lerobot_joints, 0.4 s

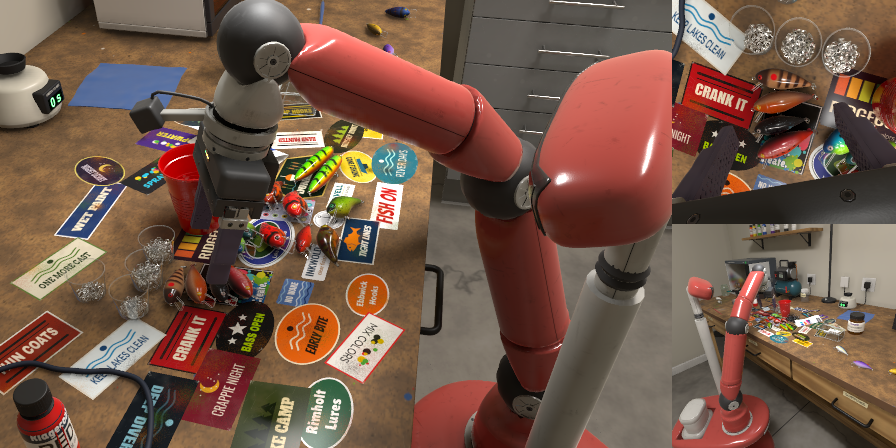R joints -31 13 50 52 -12 101 1, 242 422 960, 8 29 -95, 96 -28 0, 83. Torso joints 178. Camera -251 627 1401, 63 -47 -62, -59 -81 3
{"j1.pos": -30.8, "j2.pos": 13.5, "j3.pos": 50.3, "j4.pos": 52.0, "j5.pos": -11.9, "j6.pos": 101.2, "j7.pos": 0.9, "grip.pos": 75, "t1.pos": 177.5}

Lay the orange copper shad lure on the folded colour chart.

{"j1.pos": -31.2, "j2.pos": 14.2, "j3.pos": 50.1, "j4.pos": 54.3, "j5.pos": -12.3, "j6.pos": 99.6, "j7.pos": 1.3, "grip.pos": 75, "t1.pos": 177.5}
